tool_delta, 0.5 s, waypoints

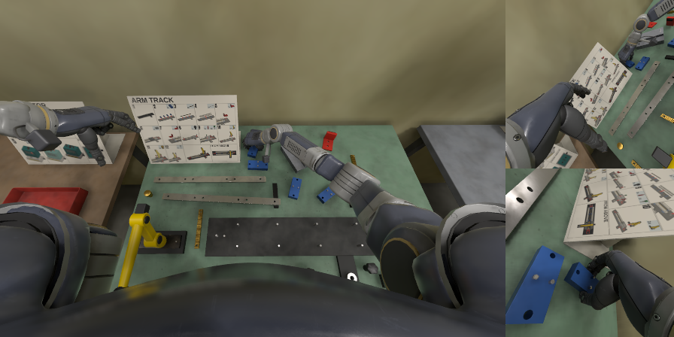R 8 727 497, 8 96 25, -95 0 31, 36, tips 15 21 124, 24 72 125, 6 71 125, -10 40 65, -21 40 58. L -350 386 276, 0 100 0, -42 0 -91, 96, tips 15 12 123, 24 -105 124, 6 -106 125, -10 -40 66, -22 -39 60. Base. Head 0 62. Camera 745, 0 88 47, 100 0 0

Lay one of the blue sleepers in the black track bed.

R498500492500500500484t502523494i499489497m500488496r500500494l501501497 L500500500t500500500i499500500m500500500r500500500l501500500 E500500
